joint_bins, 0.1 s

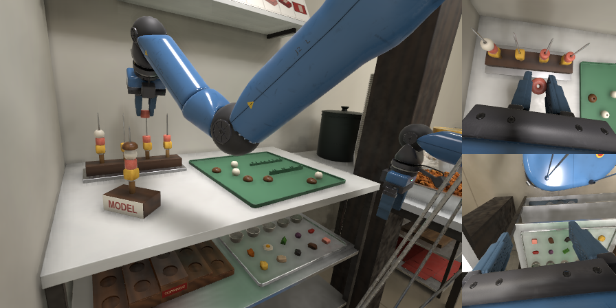R joints 5 -44 141 0 -94 -5, 192 -224 816, 7 0 -100, 0 100 0, 94. L joints 15 39 92 15 -99 160, 707 323 1058, 56 -11 -82, -20 -98 0, 25. Torso joints 657. Camera -2 560 1129, 75 -61 -26, -62 -78 6

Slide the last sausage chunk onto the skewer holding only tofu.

128 128 128 128 128 128 255 129 139 110 126 135 129 52 128
